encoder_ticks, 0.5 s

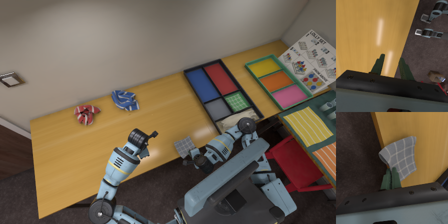R joints 129 20 -99 132 -123 95 23, 433 -47 838, 56 0 -83, 83 0 56, 3. L joints 145 43 -87 97 -72 105 -34, 514 231 1012, 0 0 -100, -100 0 0, 40. Torso joints 300. Base. Camera 250 240 1943, 41 -22 -89, -40 -91 4
3517,2277,918,3555,653,3125,2314,3,3695,2540,1060,3146,1223,3248,1659,40,300,0,0,2048

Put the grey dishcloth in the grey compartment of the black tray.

3528,2283,932,3548,674,3123,2297,3,3695,2540,1060,3146,1223,3248,1659,40,300,0,0,2048
